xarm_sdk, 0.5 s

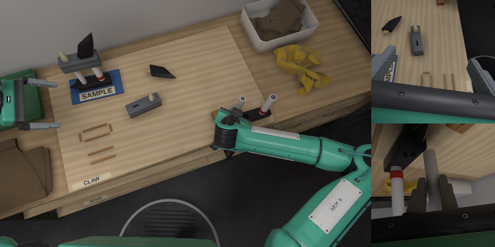R 570 -263 127, 64 -30 -71, 43 90 0, 20. L 488 292 346, 23 -76 -61, -97 -20 -12, 110. Base. Camera 213 -83 1002, 33 1 -94, 3 -100 0
right.set_servo_cartesian([569.8, -263.2, 127.3, 179.8, 44.9, 154.2])
right.set_gripper_position(152)
left.set_servo_cartesian([487.6, 291.9, 346.3, -168.9, -51.5, -87.0])
left.set_gripper_position(850)
base.move(0.0, 0.0, 0.0)

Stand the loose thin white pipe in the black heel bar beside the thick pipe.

right.set_servo_cartesian([573.2, -308.1, 119.1, 178.9, 45.0, 153.6])
right.set_gripper_position(0)
left.set_servo_cartesian([487.0, 291.0, 346.8, -168.8, -51.5, -87.0])
base.move(0.0, 0.2, 0.0)
